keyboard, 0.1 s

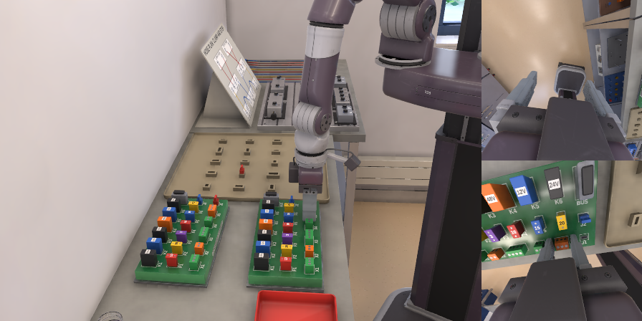R 129 597 891, 0 100 0, 12 0 99, 34. L 419 450 539, 0 100 0, -81 0 59, 94. Base. Camera 644, -2 46 89, 100 4 0

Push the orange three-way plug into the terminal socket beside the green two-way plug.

-
